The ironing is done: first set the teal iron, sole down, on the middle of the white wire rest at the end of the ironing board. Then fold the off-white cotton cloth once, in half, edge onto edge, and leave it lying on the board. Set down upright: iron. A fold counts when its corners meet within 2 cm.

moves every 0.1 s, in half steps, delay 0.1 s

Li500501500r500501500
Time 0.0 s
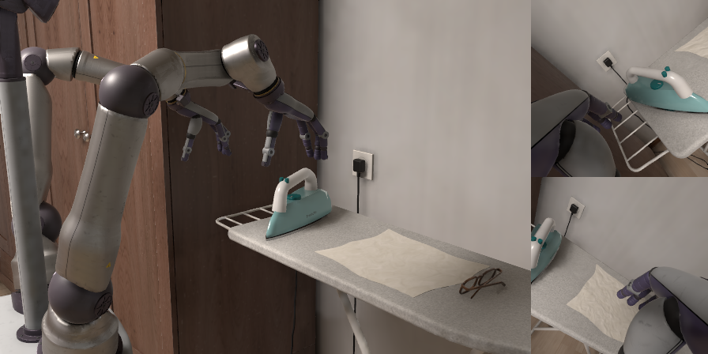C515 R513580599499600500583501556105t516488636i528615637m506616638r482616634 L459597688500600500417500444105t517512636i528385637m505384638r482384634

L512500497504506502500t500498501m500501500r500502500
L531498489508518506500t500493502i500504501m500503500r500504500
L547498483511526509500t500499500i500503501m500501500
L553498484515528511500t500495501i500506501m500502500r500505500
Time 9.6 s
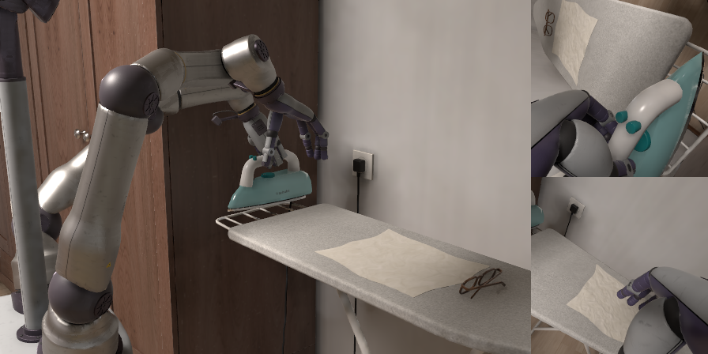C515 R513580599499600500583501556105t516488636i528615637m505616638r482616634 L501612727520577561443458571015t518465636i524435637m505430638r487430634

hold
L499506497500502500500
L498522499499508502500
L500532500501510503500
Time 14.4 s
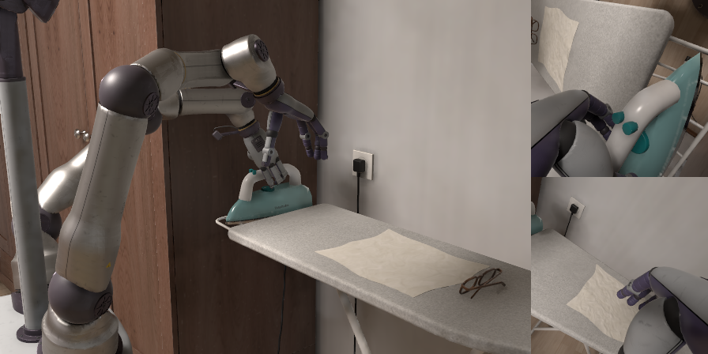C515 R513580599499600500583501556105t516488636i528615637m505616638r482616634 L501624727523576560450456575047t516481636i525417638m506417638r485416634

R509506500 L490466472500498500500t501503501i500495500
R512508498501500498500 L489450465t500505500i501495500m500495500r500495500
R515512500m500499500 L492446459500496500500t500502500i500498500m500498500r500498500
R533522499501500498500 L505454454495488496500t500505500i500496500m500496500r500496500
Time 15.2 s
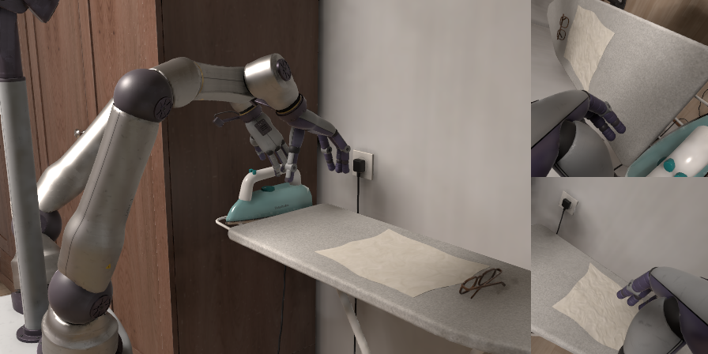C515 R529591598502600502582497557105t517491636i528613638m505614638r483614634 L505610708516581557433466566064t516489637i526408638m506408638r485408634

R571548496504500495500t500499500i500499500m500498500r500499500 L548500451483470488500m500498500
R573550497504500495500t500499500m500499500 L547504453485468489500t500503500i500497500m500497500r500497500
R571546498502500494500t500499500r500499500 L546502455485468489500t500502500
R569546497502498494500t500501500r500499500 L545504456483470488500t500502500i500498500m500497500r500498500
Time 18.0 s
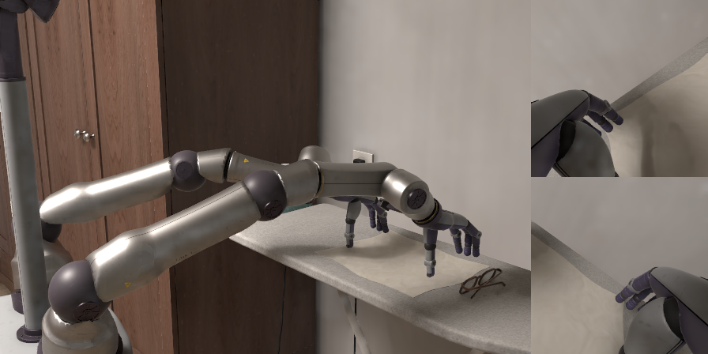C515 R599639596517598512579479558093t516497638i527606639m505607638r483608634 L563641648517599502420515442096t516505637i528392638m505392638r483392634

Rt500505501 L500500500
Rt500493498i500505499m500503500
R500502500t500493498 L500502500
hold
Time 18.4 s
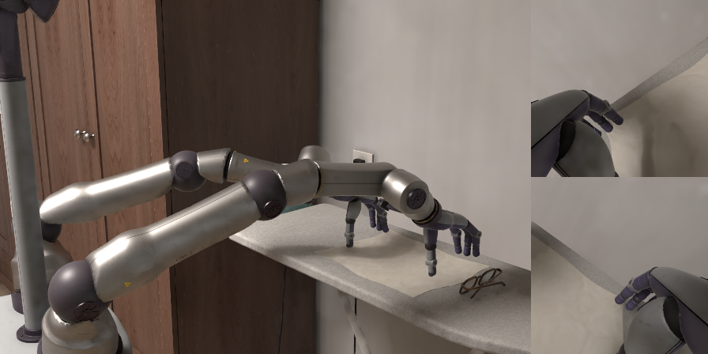C515 R599639596517598512579479558092t516497638i528606638m506607638r483608634 L563641648517599502420515442096t516505637i528392638m505392638r483392634

R502504501 L500504500
R502504501 L500504500
R502506501 L502504501
R500504500 L502504501
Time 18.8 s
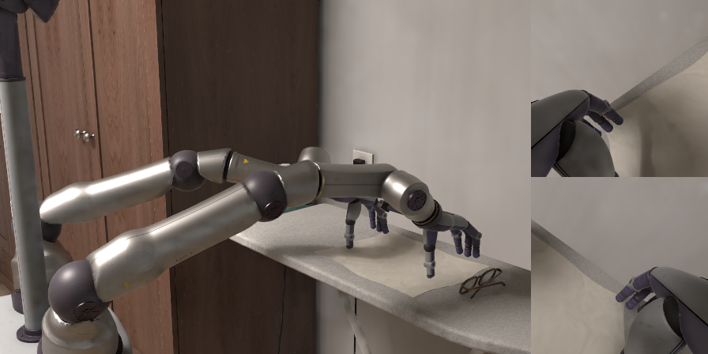C515 R600640596517598512579479558095t516495637i528607638m505608638r483608634 L563641648517599502420515442096t516505637i528392638m505392638r483392634

R500504500 L500506500
R500502500 L500504500
R502504501
R502504501 L500506500
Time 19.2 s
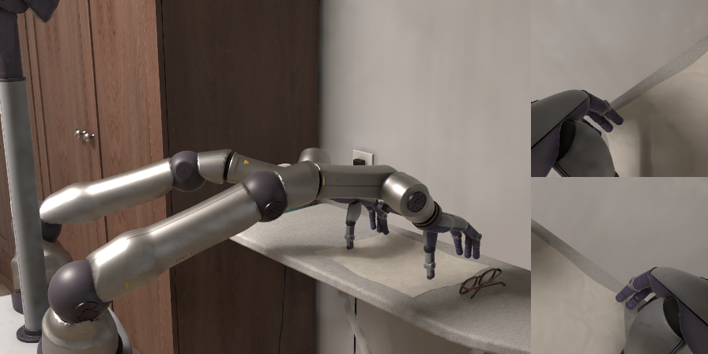C515 R600641596517598512579479557095t516495637i528607638m505608638r483608634 L563642648517599502420515442096t516505637i528392638m505392638r483392634

R500504500 Lt501499500
R500504500
hold
hold
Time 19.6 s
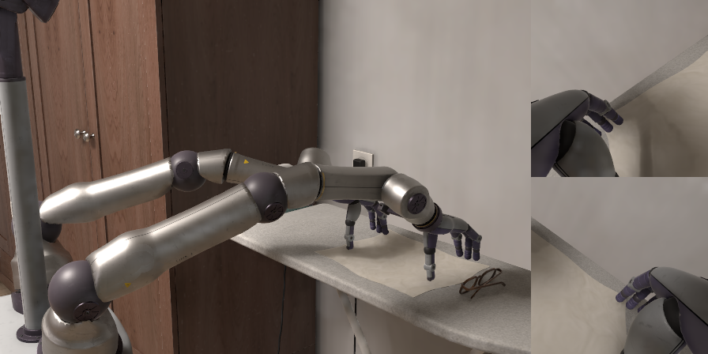C515 R600642596517598512579479557095t516495637i528607638m506608638r483608634 L563642648516599502420514442095t517505637i528392638m505392638r483392634

hold
hold
R502502501
R502504501
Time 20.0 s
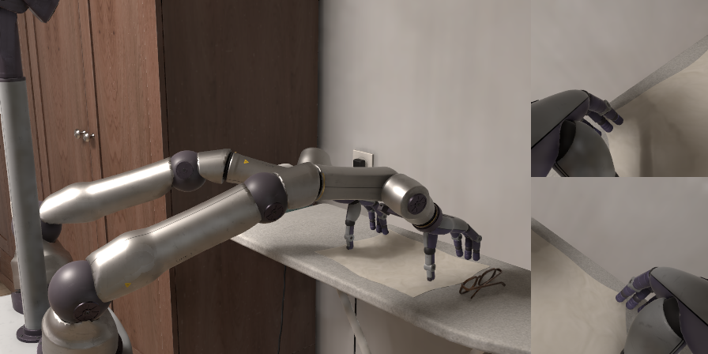C515 R600642596517598512579479557095t516495637i528607638m505608638r483608634 L563642648516599502420514442095t517504637i528392638m505392638r483392634

R500506500
R500506500 Lt500501500
R502504501
hold
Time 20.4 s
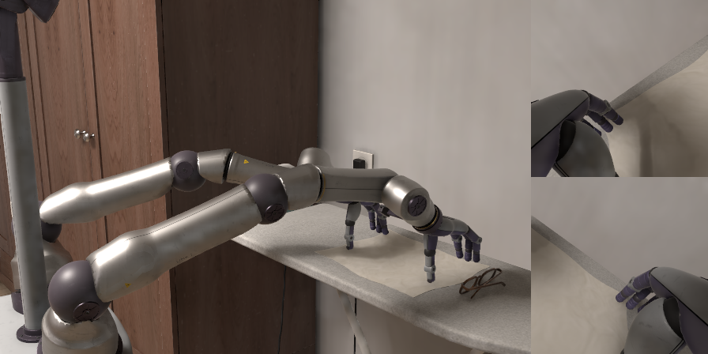C515 R600643596517598512579479557095t516495637i528607638m505608638r483608634 L563642648516599502420514442095t517505637i528392638m505392638r483392634

R500502500
hold
hold
Lt499500500
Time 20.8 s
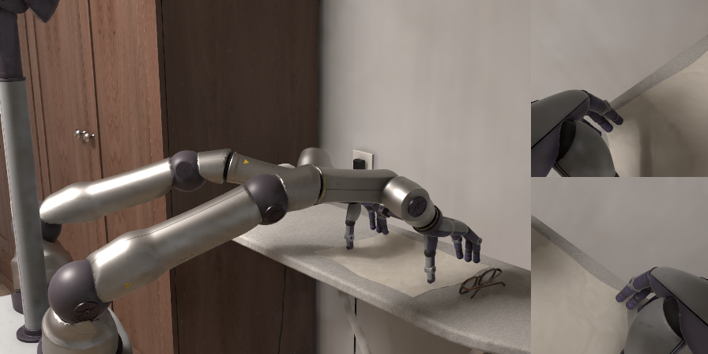C515 R600643596517598512579479557095t516495637i528607638m505608638r483608634 L563642648516599502420514442096t517505637i528392638m505392638r483392634

hold
R502502501
R502504501
R500506500 Lt499501499
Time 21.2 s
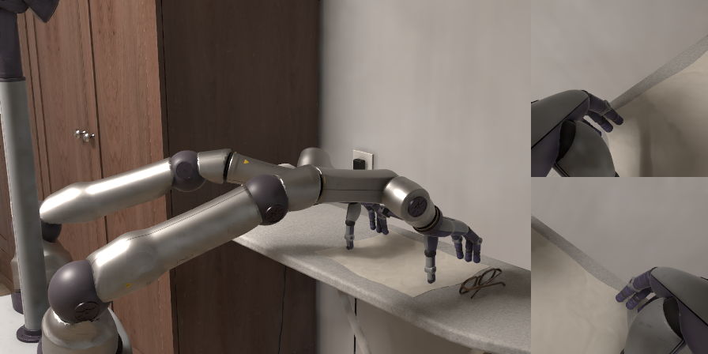C515 R600643596517598512579479557096t516495637i528607638m506608638r483608634 L563642648516599502420514442095t517504637i528392638m505392638r483392634

R499506502
hold
hold
hold
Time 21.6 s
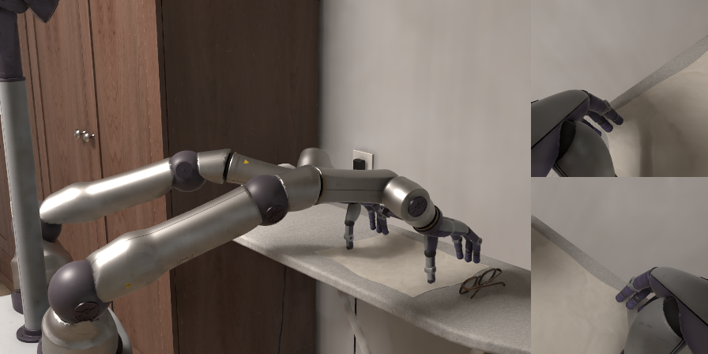C515 R600643596517598512579479557096t516495637i528607638m506608638r483608634 L563642648517599502420515442096t516505636i528392638m505392638r483392634

R496508498t501500500 L498506499499500502500
R485510494498500504500 L491508496500500504500
R478512490496500509500 L486510492500500509500t499501500
R477514492493500512500t502496499 L480510491500500511500t499503500
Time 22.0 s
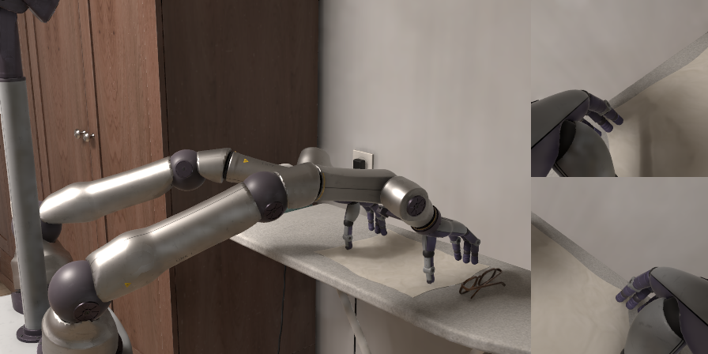C515 R598644596515598511580481558092t516499637i528607638m505608638r483608634 L561642647514599502420512442094t517503637i528392638m506392638r483392634

R476514494492500514500t502495499 L478510490499498513500
R476512494492500514500t502493499 L476510490501498513500t499505500
R479510493490500513500t502494499 L481508489501500513500
R480508496491500511500t501494499 L482508492500500511500
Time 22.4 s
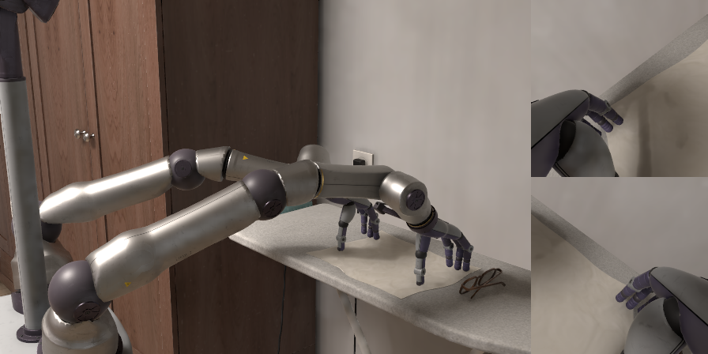C515 R592646593504600503581495559096t517495637i528607638m505608638r483608634 L555644645504600501420503441095t516504637i528392638m505392638r483392634

R486504498495500507500 L487506494499500506500t500503499
R494502499 L493504497
Rt500499500
Rt500500501
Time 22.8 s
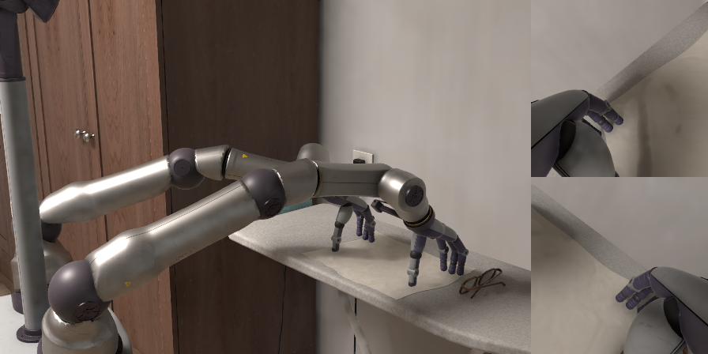C515 R590646593501600501581499559099t517492636i528607638m506608638r483608634 L553644645501600500420501441096t516505637i528392638m506392638r483392634

Rt500501501
Rt500502500 Li500501500
hold
R500502500t499502500
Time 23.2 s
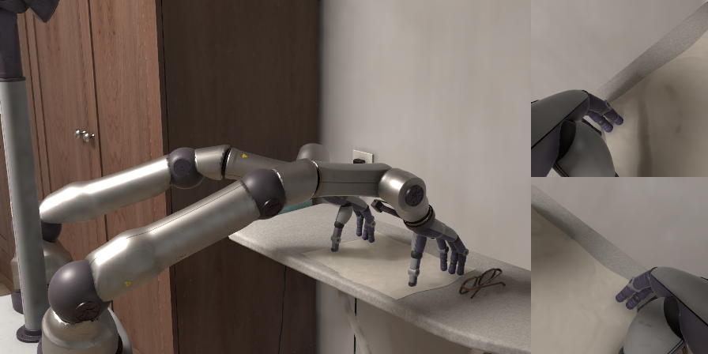C515 R590646593501600501581499559098t517493636i528607638m506608638r483608634 L553644645501600500420501441096t516506637i528393638m506392638r483392634

R500504500t499503500 L501504498
Lt500501500
R502504501t499504501 L500506500
hold
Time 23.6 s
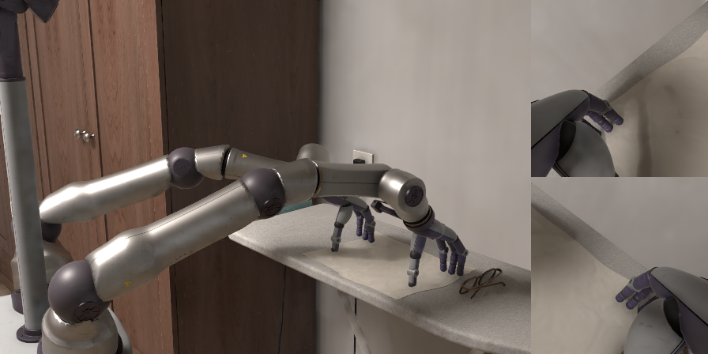C515 R590646593501600501581499559098t517493636i528607638m505608638r483608634 L553644645501600500419501441096t516505637i528393638m506392638r483392634

R502506501t499505501
hold
Rt499505501
Rt499506501 L503506499
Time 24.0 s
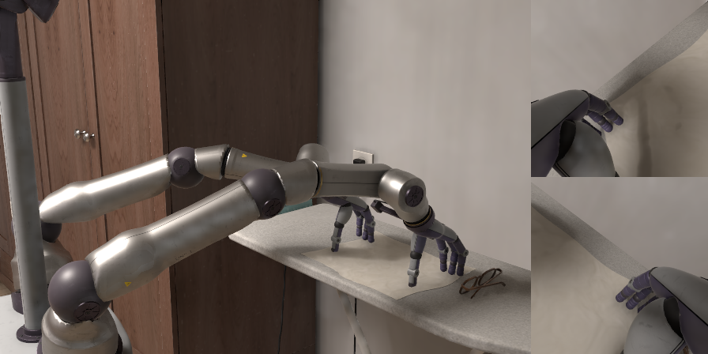C515 R590646593501600501581499559098t517493636i528607638m506608638r483608634 L553644645501600500419501441096t517505637i528393638m506392638r483392634

hold
Rt499507501 Lt500501500
hold
Rt499507501 Lm500501501
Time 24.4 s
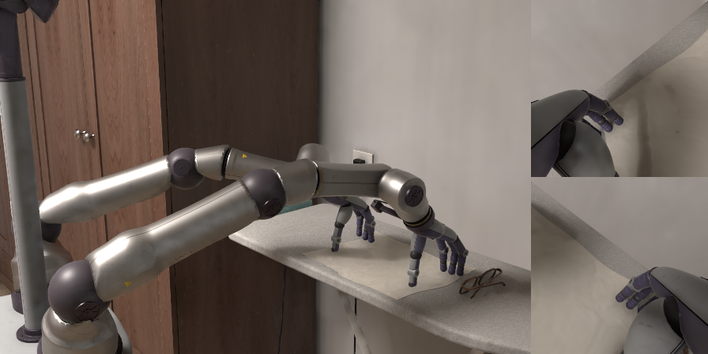C515 R590646593501600501581499559097t517494636i528607638m505608638r483608634 L553644645501600500420501441096t516505637i528393638m505392638r483392634

R502506501500500500500t500503501i499495500m500495500r500495500 Lt500497499i500505500m500506500r500503499
Rt500502500 Lm500505500
Ri500495500m500495500r500495500 Lt500495500i500505500m500505500r500504500
Rt500502500i500495500m500495500r500495500 L500506500499502502500t500492501i500505500m500505500r501506500
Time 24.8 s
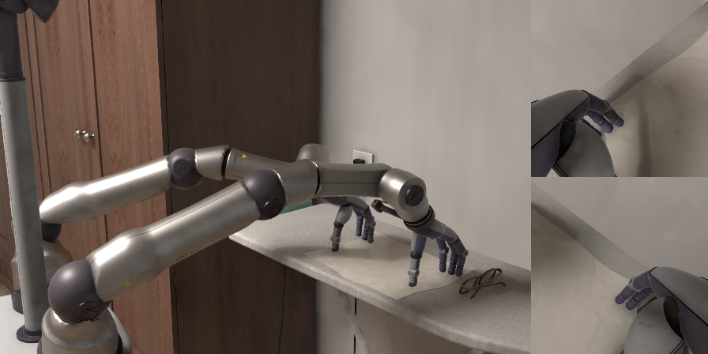C515 R590646593501600500581499559094t517493636i527602638m505606638r484603634 L554644645501600501420501441091t516504636i527397638m505394638r483396634

Ri500495500m500495500r500495500 Lt500492501i499505500m500505500
Ri500495500m500495500r500495500 Li499505500m500505500r500505500
Ri499495500m500495500r500495500 Lt500494500i499506500m500506500r500505500
R500508500i499495500m500495500r500495500 Li499506500r500505500
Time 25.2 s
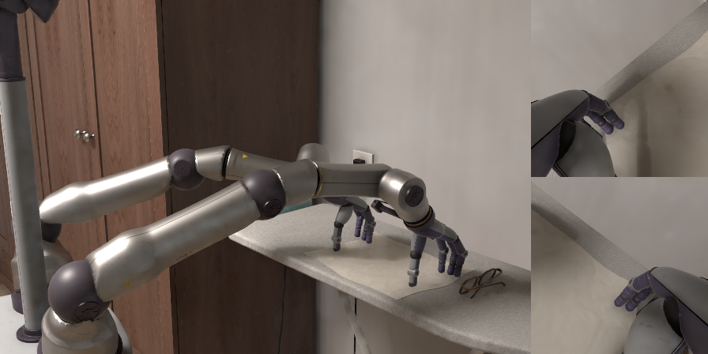C515 R590646593501600501581499559090t517493636i527596638m506602637r484597634 L554644644501600500419501441082t516499637i527403638m506397637r484402634

Ri499495500m500495500r500495500 L500508500t500494500i499506500m500506500r500505500
Ri500495500m500495500r500495500 Lt500494500i499505500r500505500
Ri500495500m500495500r500495500 Lt500494500i499505500m500505500r500505500
R500506500i500495500m500495501r500495500 Lt500493500i499505500m500505500r500505500
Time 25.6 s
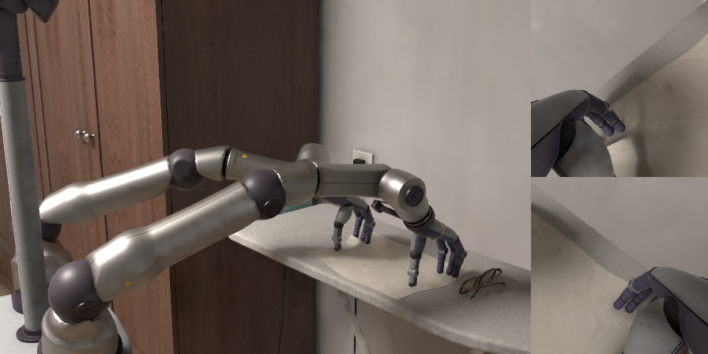C515 R590646593501600501581499559086t517493636i526592638m505599637r485591634 L554644644501600500419501441074t516495636i526408638m506401637r485409634

Ri500495500m500495501r500495500 Lt500493500i499505500m500505500r500505500
R500508500i500495500m500495500r500495500 Li500505500m500505500r500505500
Rt500502501i500495500r500495500 L500506500t500493500i500505500m500505500r500505500
Ri500495500m500495500r500495500 Li500505500r500505500
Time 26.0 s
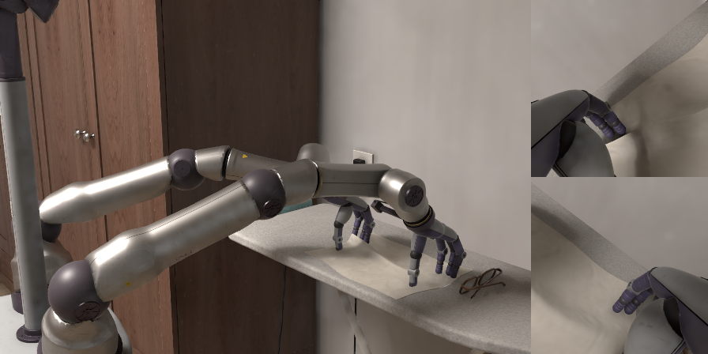C515 R591646593501600501581499559082t517493636i526586638m506596638r485584634 L554644644501600500419501441066t516491636i526411638m505406637r485415634

Ri500495500m500495500r500495500 L500508500t500494500i500505500m500505500r500505500
Ri500495500m500495500r500495500 Lt500494500i500505500r500505500
Ri500495500m500495500r500495500 Li500505500m500505500r500505500
Ri500495500m500495500r500495500 Lt500494501i500505500r500505500
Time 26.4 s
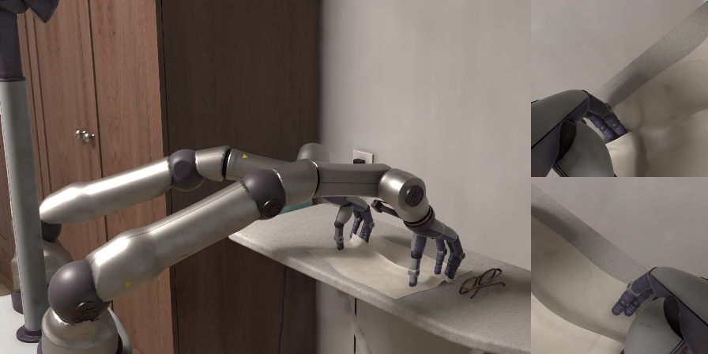C515 R591646593501600501581499559077t517493637i525581638m505593638r486578634 L554644644501600500419501441058t516487636i526415638m505410637r486422634

Ri499494500m500495500r500495500 Li500505500m500504501r500505500
R499508497i499494500m500495500r500495500 Lt500494500i499505500m500504500r500505500
Ri499494500m500495500r500495500 Li499505500m500505500r500505500
Ri499493499m500495500r500495500 L500508500t500494500i499506500r500505500
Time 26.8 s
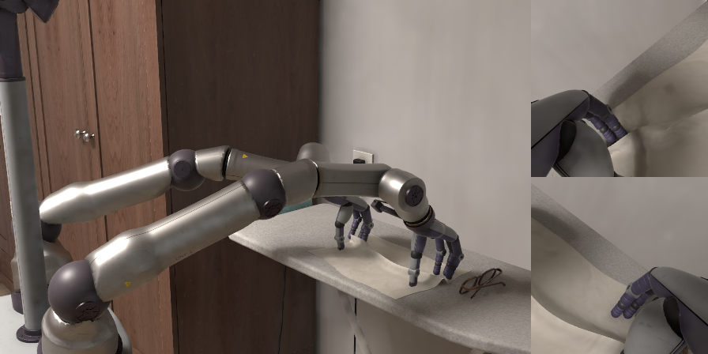C515 R591646593501600501581498559073t517493637i525578639m506588638r486571634 L554644644501600500419500441051t516485637i525420638m506413638r486428634

Ri499492499m500495500r500495500 Lt500494500i499506500m500505500r500505500
Ri499492499m500495500r500495500 Lt500493500i499506500m500505500r500505500
Ri499494500m500495500r500495500 Li499507499m500505500r500505500
Ri500495500m500495500r500495500 L499508502t500493499i499508499m500505500r500505500
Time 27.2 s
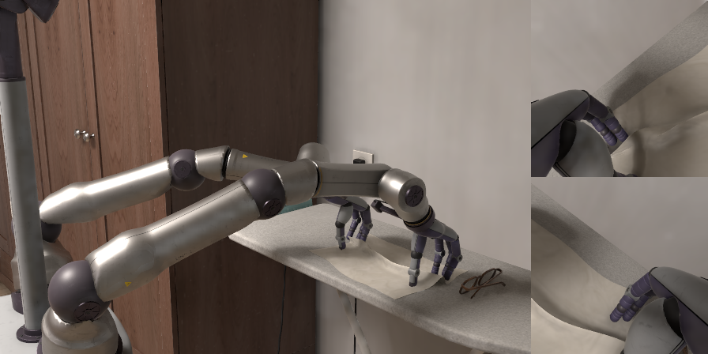C515 R591646593501600501581498559067t517493637i524570638m506583638r487565634 L554644644501600500419501441042t516481637i525425639m506420638r487434634

R500508500i499494500m500495500r500495500 Lt500492499i499507499m500505500r500505500
Ri499493499m500494499r500495500 Li500505500m500505500r500505500
R499508497i499492499m500494500r500495500 Lt500494500i500504500m500505500r500505500
Ri500498499m500495500r500495500 Lt500495500i500504500m500505500r500505500
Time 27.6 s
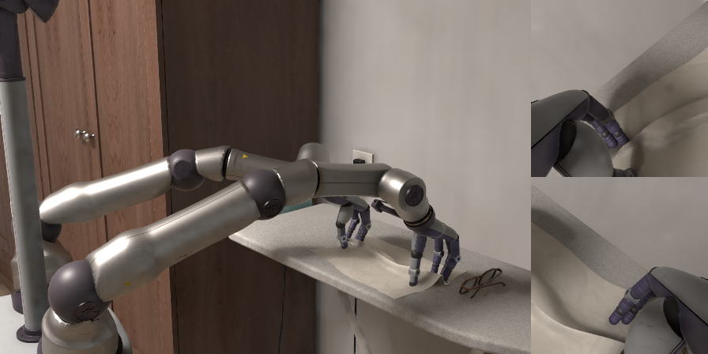C515 R591646593501600501581498559061t517493637i524566638m505577638r488558634 L554644645501600500419501442030t517474637i524433638m505423638r488441634

Rt500501500m500495500r500495500 Lt500495500i500505500m500501500r500505500
Rm500495500r500496500 Lt500494500i499505500r500505500
Rm500495500 Lt500493500i499506500
Rm500495500 Lt500492500i500503499
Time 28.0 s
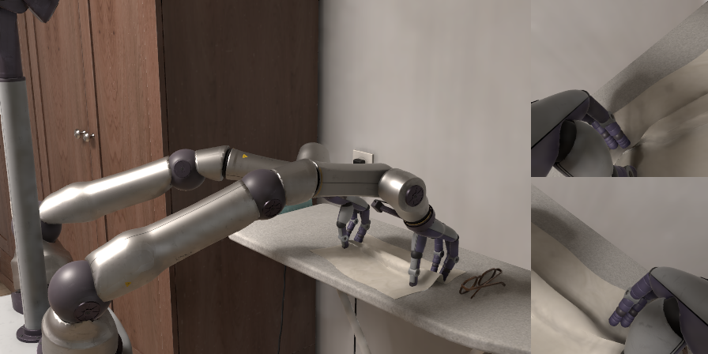C515 R591646593501600501581498559059t517494637i524565638m505574638r488553634 L554644645501600500419501441026t517472637i524435639m505424638r488446634

Rt499505501i500499500m500499500r499511500 Lt500492500
Rt500510502i500496499m500498499 Lt500496500i500504499m500501500r500498500
Rt500513502i500494499m500497499 L500508500t500492498i499508498m500502499r499491500
Rm500497499 Lt501488497i499510498m500504499
